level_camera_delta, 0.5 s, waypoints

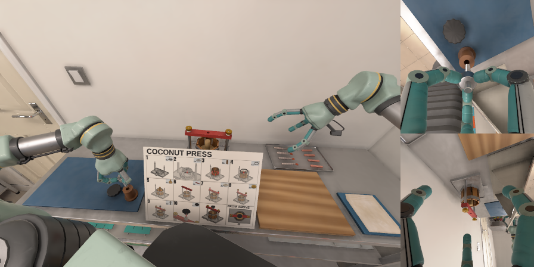R 322 357 430, -50 83 24, -75 -28 -60, 130, tips 0 -73 147, 63 36 147, -63 36 147. L -303 504 320, 0 100 0, 6 0 100, 22, tips 0 20 131, 16 -9 131, -16 -9 132. Base. Head 26 40. Camera 641, 0 65 76, 100 0 0

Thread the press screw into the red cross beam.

R500500500500500500499t500500499i500500500m501500500 L516351511499448500486t500493496i490506493m510505493 B500500500
